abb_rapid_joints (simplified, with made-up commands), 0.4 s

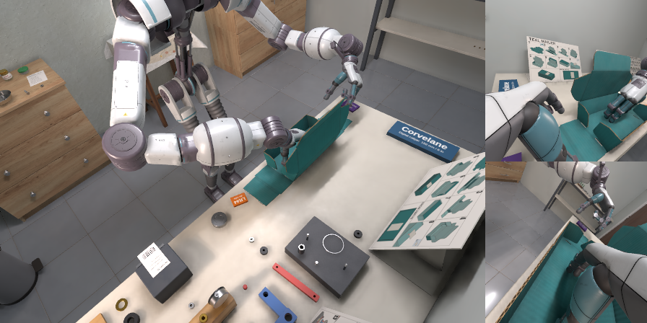R joints 82 46 -86 106 83 -44 -37, 618 -50 21, 14 1 -99, 3 100 2, 107, tips 17 -6 153, 28 121 155, 6 123 155. L joints 22 39 0 108 84 -63 3, 609 252 90, -10 -68 -73, -95 29 -14, 68, tips 21 2 153, 22 -117 155, 9 -54 93. Torso joints 512. Base. Camera 1032 -675 907, -49 41 -77, 73 68 -10
T_ROB_R: MoveAbsJ [82.3,46.2,-86.2,106.0,83.3,-44.1,-37.1], v10, fine, tool0;
T_ROB_R: g_MoveTo 107.4;
T_ROB_R: Set_thumb [17.5,-5.7,153.0];
T_ROB_R: Set_index [27.5,121.0,154.7];
T_ROB_R: Set_middle [5.7,123.4,154.5];
T_ROB_L: MoveAbsJ [22.2,39.5,-0.3,107.7,84.1,-63.4,2.9], v10, fine, tool0;
T_ROB_L: g_MoveTo 67.6;
T_ROB_L: Set_thumb [21.4,2.1,153.1];
T_ROB_L: Set_index [21.5,-117.4,154.7];
T_ROB_L: Set_middle [8.6,-54.5,92.9];
Set_torso [511.9];
Set_base [0.0,0.0,0.0];

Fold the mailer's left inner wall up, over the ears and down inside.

T_ROB_R: MoveAbsJ [81.7,45.7,-86.9,104.9,82.6,-43.8,-37.4], v30, fine, tool0;
T_ROB_R: g_MoveTo 109.7;
T_ROB_R: Set_thumb [21.5,-6.5,153.4];
T_ROB_R: Set_index [30.1,123.8,154.8];
T_ROB_R: Set_middle [5.8,123.6,154.5];
T_ROB_L: MoveAbsJ [28.2,40.4,-4.0,102.8,89.6,-69.4,-14.3], v60, fine, tool0;
T_ROB_L: g_MoveTo 52.5;
T_ROB_L: Set_thumb [21.4,-9.7,153.1];
T_ROB_L: Set_index [21.6,-107.7,154.6];
T_ROB_L: Set_middle [8.7,-54.5,93.4];
Set_torso [510.6];
Set_base [0.2,0.1,0.0];
